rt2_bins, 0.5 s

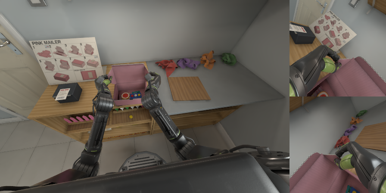R 561 -95 152, 90 36 -26, 37 -93 0, 0, tips 16 43 122, 23 56 125, 9 55 124, -10 43 56, -22 42 51. L 570 135 155, 86 -45 -26, -46 -89 -1, 0, tips 15 -42 123, 22 -54 125, 7 -53 125, -10 -43 56, -22 -42 51. Base. Head -8 52. Camera 95 -10 542, 61 -9 -79, -14 -99 0

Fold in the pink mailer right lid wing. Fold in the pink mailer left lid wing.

0 101 147 110 100 131 141 255 129 129 128 128 129 129 128 128 128 128 128 128 128 128 128 99 112 109 156 129 156 255 128 128 128 128 128 128 128 128 128 128 128 128 128 128 128 128 128 128 128 128
